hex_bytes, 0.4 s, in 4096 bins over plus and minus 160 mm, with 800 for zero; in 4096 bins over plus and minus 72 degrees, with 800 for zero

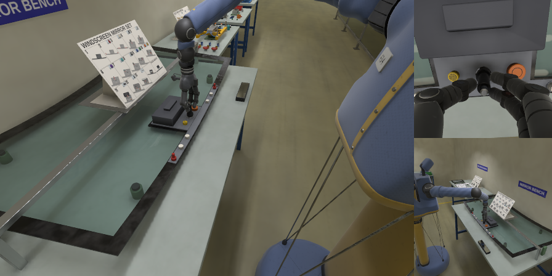R -87 597 990, 1 100 0, 41 0 91, 21, tips 0 -22 176, 15 22 178, -15 21 178. Base. Camera 701, 0 63 78, 100 0 0

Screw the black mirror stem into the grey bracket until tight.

800800800800800800ED18007F68028007BB7FB8007AF801800800800
